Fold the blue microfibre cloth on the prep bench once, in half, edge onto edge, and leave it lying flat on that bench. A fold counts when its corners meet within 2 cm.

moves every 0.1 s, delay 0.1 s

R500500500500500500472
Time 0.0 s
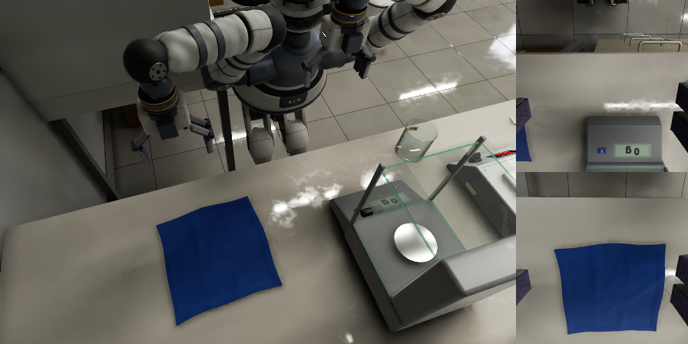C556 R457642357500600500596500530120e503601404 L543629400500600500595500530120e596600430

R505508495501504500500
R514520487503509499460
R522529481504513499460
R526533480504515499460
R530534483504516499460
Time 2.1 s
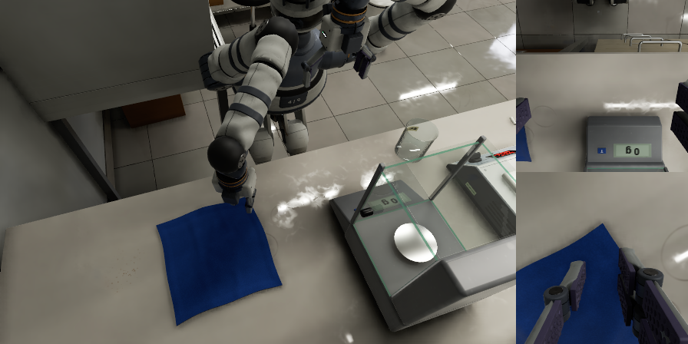C556 R489682349507599513598496479030e510606402 L543629400500600500595500530120e596600430

R500517502e494497498
R501510501
hold
hold
hold
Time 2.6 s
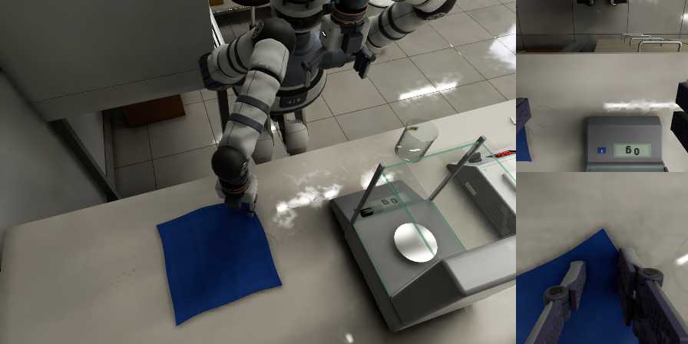C556 R490689350507599513598496479030e508606401 L542629400500600500595500530120e596600430

R500504500
R500506500e495498498
R500506500
hold
hold
R498505501500500499490
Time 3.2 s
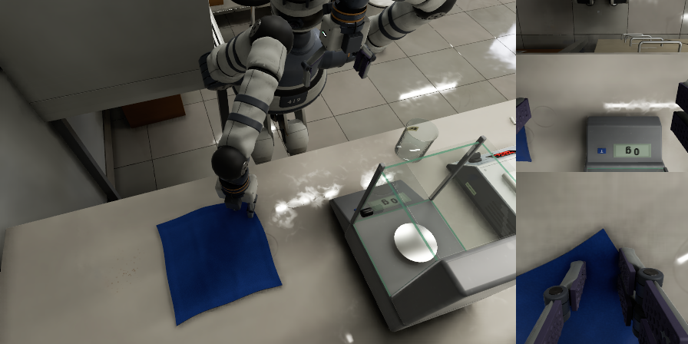C556 R490689350507599512598496479030e507605401 L543629400500600500595500530120e596600430

R496505501500500498490
R495505501501500498490
R494504501501501499500
R494504502500501498490
R494504502500501497490
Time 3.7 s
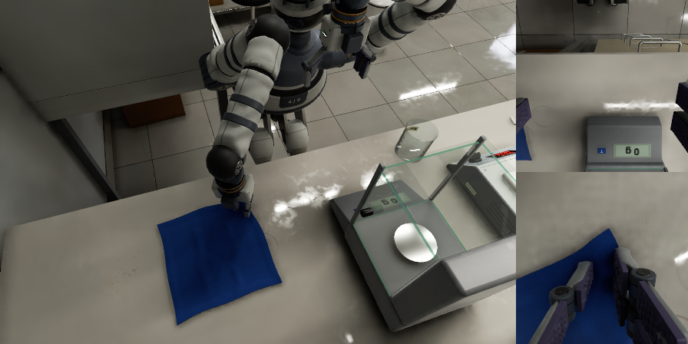C556 R488689351509599512597493479020e505604401 L543629400500600500595500530120e596600430

R496504501500500498490
R498504501501500500490
hold
R499503500501500501491
R499503500501500500494
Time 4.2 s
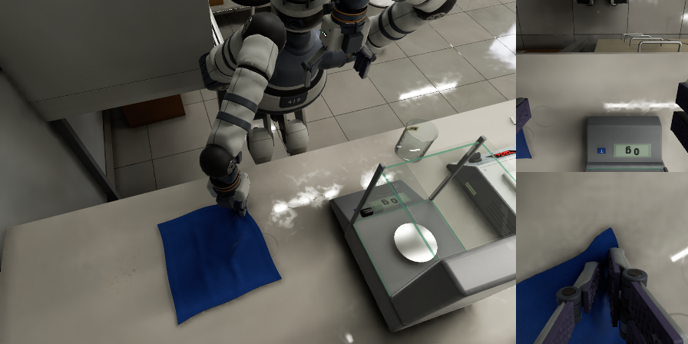C556 R487689351512599511597490478010e503603401 L543629400500600500595500530120e596600430

R499503500501500500494
R499503501501500500494
hold
hold
hold
hold
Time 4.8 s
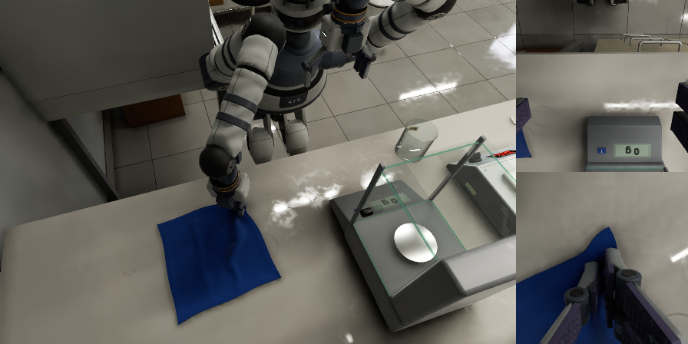C556 R487689351512599511597490478004e503603401 L543629400500600500595500530120e596600430

R499503500501500501490
hold
R499501500
R498490500500499500500
R497477500500497499500
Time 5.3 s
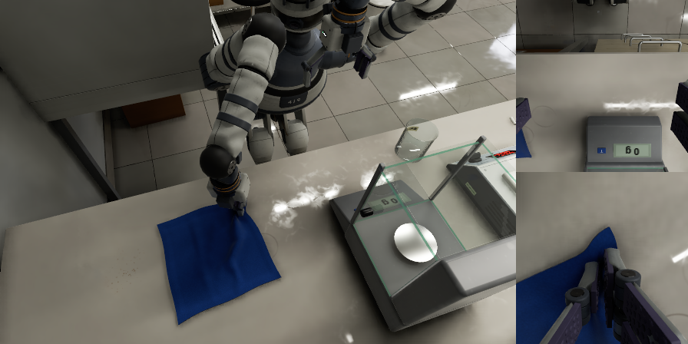C556 R487689351512599512597491479003e503603401 L543629400500600500595500530120e596600430

R493467498500494498500
R488464496500490497500e486491503
R482468493500485495500e483494497
R477474492499482494500e478496492
R474481491499481494500e475499488
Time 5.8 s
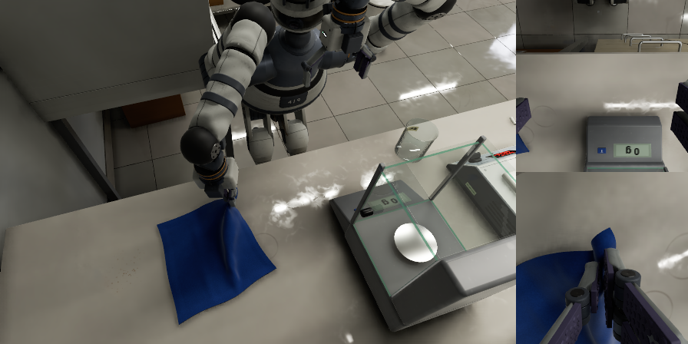C556 R481673349515598513599486496003e497599403 L543629400500600500595500530120e596600430

R475487491499483495500e479503486
R483493494500488497500e488504489
hold
R499500500
hold
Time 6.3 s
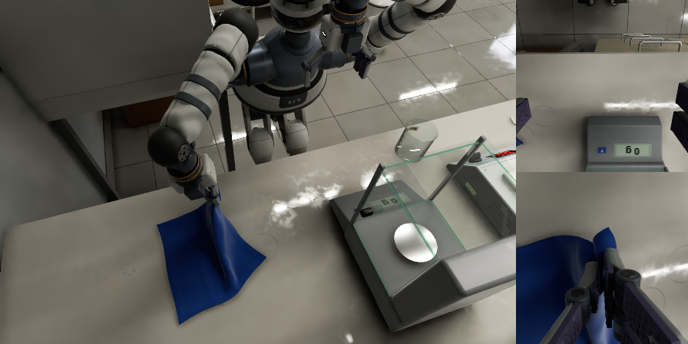C556 R473668346518597515597480516003e489599398 L542629400500600500595500530120e596599430

hold
hold
R492501497499493498500e495503494
R483501494499487496500e489507488
R477502492499484495500e485510484
R477503492499484495500e484511484
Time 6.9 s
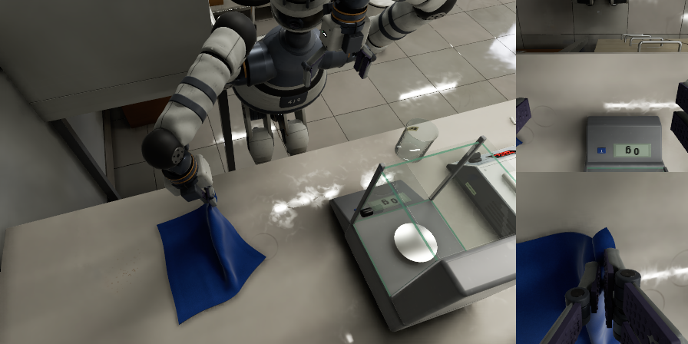C556 R469668345519597516594477524003e487601395 L543629400500600500595500530120e596600430

R477506492499483496500e480510485
R475510492499483496500e476510485
R475514492499484495500
R475517492498484495500
R478520492498484496500
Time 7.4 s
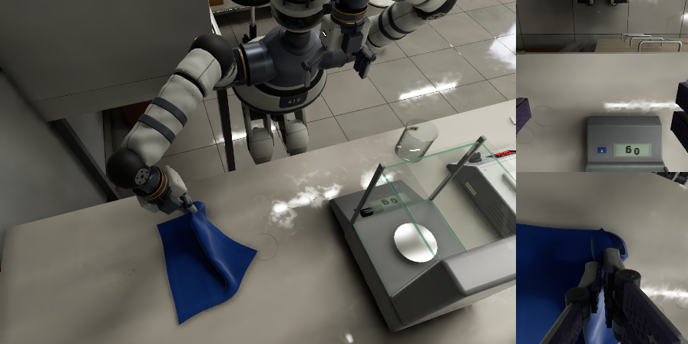C556 R457672340522595522581470551003e475606387 L542629400500600500595500530120e596599431

R480521492498484496500
R483523494499488497500
R487523496499492498500
R493515498499496499500
hold
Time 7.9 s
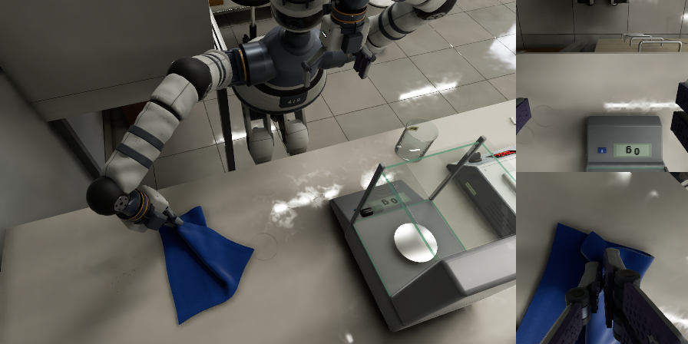C556 R447683337523594526564466568003e465614381 L542629400500600500595500530120e596599430

hold
R500499500
R499500500
R497502500
R494505500500499500523
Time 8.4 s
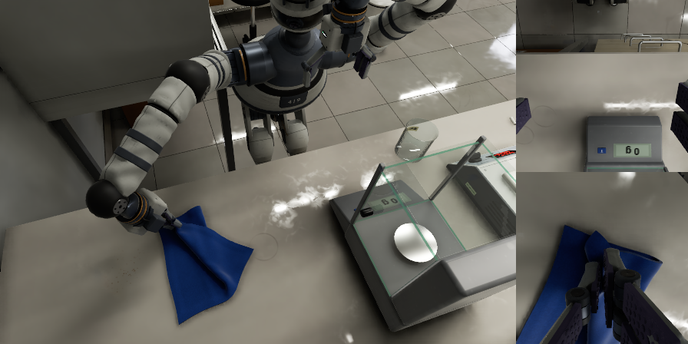C556 R446684337523594525563466569003e464615380 L543629400500600500595500530120e596599430

hold
hold
hold
hold
hold
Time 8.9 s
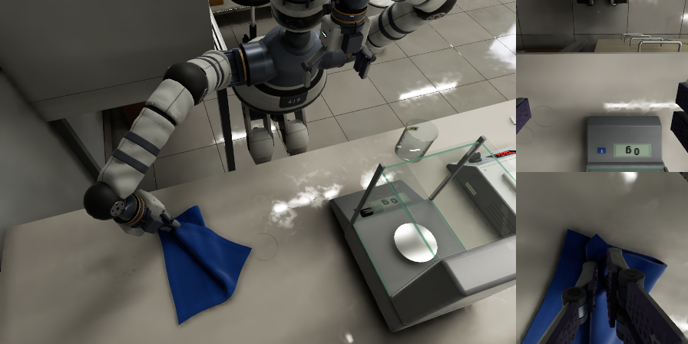C556 R445685337523594525563466570015e463616380 L543629400500600500595500530120e596599430

R500498499
R499488499
R500476499
R507470497499502501500
R517471495498504503503
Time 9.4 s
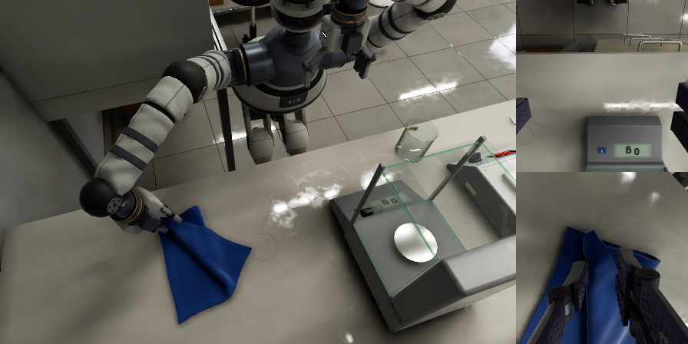C556 R445681336523594525563466570026e463615381 L542629400500600500595500530120e596599430

R529478491497506505500e527489506
R540485489496507506500
R546492488495509507500
R548494487494510508500
R548498486494510508500
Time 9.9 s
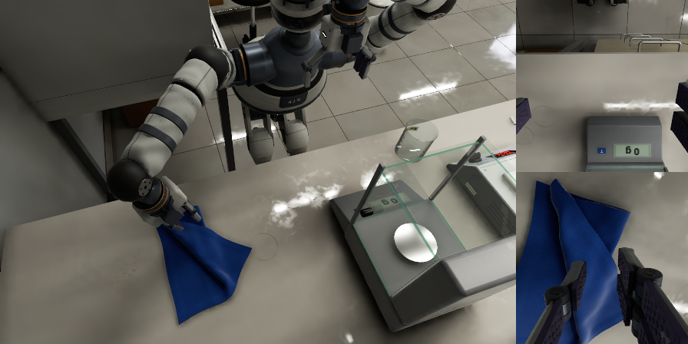C556 R461670332517597517573477564029e477609385 L543629400500600500595500530120e596599430

R547501486494509507500
R545505487494509506500
R543507488494509506500e535509505
R539510489495508506500
R534511489496507505500
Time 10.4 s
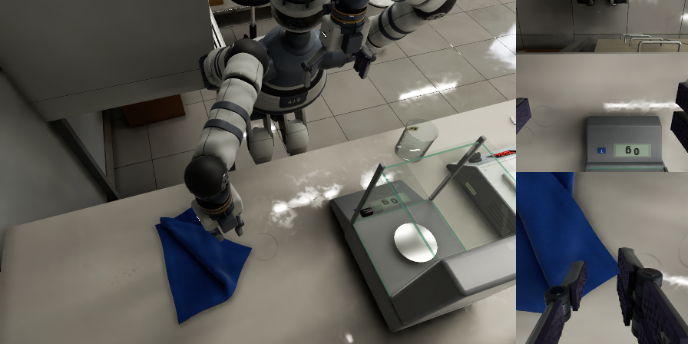C556 R485671325505600504585494552029e496610389 L542629400500600500595500530120e596599430

R522508493497504503500
hold
hold
hold
hold
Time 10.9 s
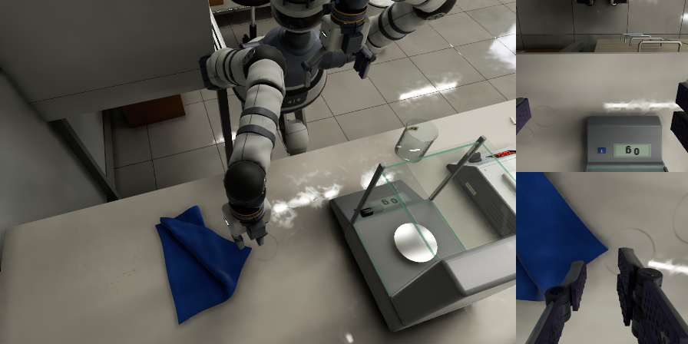C556 R494674323500600500589500546029e503614390 L542629400500600500595500530120e596599430

hold
R494513499500504500500
R489526497500508500500
R490532497500507500500
R495527499500503500500
